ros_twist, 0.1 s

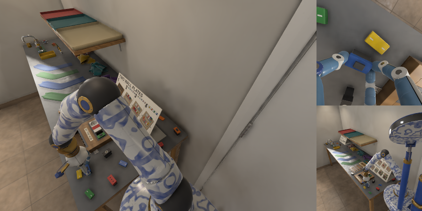R 456 205 34, 1 0 -100, 100 -1 1, 31, tips 0 -47 147, 8 8 148, -9 8 148. Base. Head -39 45. Camera 3 100 743, 55 -44 -70, -63 -78 0

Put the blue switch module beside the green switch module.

twist: {linear: {x: 0.000, y: 0.000, z: 0.000}, angular: {x: 0.00, y: 0.00, z: 0.00}}
gripper: {position: 0.016}
thumb: {thumb_x: 0.000, thumb_y: 0.000, thumb_z: 0.000}
index: {index_x: 0.000, index_y: 0.000, index_z: 0.000}
middle: {middle_x: 0.000, middle_y: 0.000, middle_z: 0.000}
cmd_vel: {linear: {x: 0.000, y: 0.000}, angular: {z: 0.00}}
head: {pan: 0.00, tilt: 0.00}
